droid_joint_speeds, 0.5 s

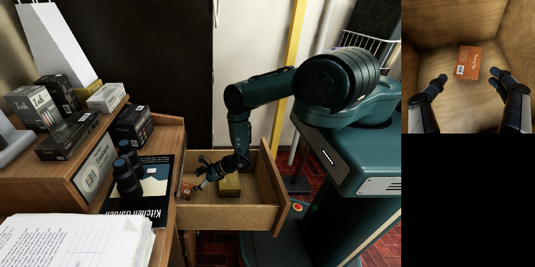R joints -31 87 110 84 138 59 -100, 455 -104 90, 75 -9 -65, -15 -99 -3, 66, tips 0 -41 122, 10 40 123, -10 40 123. Torso joints 641. Camera 401 395 709, 4 -80 -60, -100 -2 -3

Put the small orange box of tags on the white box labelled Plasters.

[-0.06, -0.13, 0.10, -0.20, 0.23, -0.02, 0.07, 0.37, 0.000, 0.000, 0.000, 0.000, 0.000, 0.000, 0.000, 0.000, 0.000, 0.000]
